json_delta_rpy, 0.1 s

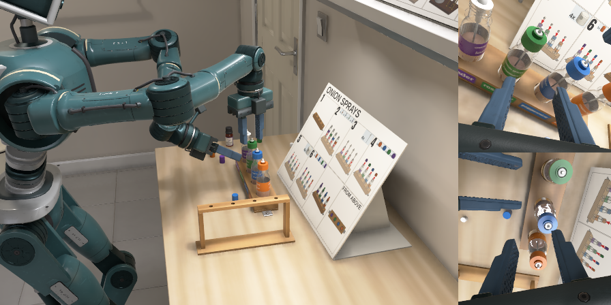R 547 -115 1024, 0 0 -100, 91 41 0, 39. L 506 -67 952, 86 -2 -50, 15 -94 30, 44. Base. Camera 301 -1313 1575, 14 89 -44, 98 -17 -4

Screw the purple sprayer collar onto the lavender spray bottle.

{"right": {"position": {"x": -7.3, "y": -5.0, "z": 0.4}, "rotation": {"roll": 0.0, "pitch": -0.1, "yaw": 10.0}}, "left": {"position": {"x": 0.1, "y": 22.5, "z": 0.2}, "rotation": {"roll": -7.4, "pitch": 0.7, "yaw": 3.8}}}
